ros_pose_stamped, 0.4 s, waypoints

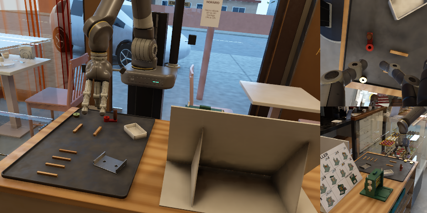R 471 -87 97, 1 1 -100, 98 19 1, 26, tips 0 -26 176, 30 119 162, 0 24 178, -30 125 157. Base. Camera 1291 245 464, -91 -10 -39, -14 99 9
pose: {position: {x: 0.4710, y: -0.0872, z: 0.0970}, orientation: {x: -0.637, y: -0.771, z: -0.005, w: 0.001}}
gripper: {position: 0.0264}
thumb: {thumb_x: 0.0000, thumb_y: -0.0262, thumb_z: 0.1756}
index: {index_x: 0.0303, index_y: 0.1187, index_z: 0.1622}
middle: {middle_x: 0.0000, middle_y: 0.0236, middle_z: 0.1778}
ring: {ring_x: -0.0303, ring_y: 0.1248, ring_z: 0.1567}
base: {forward: 0.0000, left: 0.0000, turn_left: 0.000}

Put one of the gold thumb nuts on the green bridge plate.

pose: {position: {x: 0.4598, y: -0.2013, z: 0.0677}, orientation: {x: -0.625, y: -0.780, z: 0.001, w: -0.002}}
gripper: {position: 0.0266}
thumb: {thumb_x: 0.0000, thumb_y: -0.0263, thumb_z: 0.1755}
index: {index_x: 0.0303, index_y: 0.1243, index_z: 0.1565}
middle: {middle_x: 0.0000, middle_y: 0.0237, middle_z: 0.1779}
ring: {ring_x: -0.0303, ring_y: 0.1247, ring_z: 0.1568}
base: {forward: -0.0001, left: 0.0000, turn_left: 0.000}
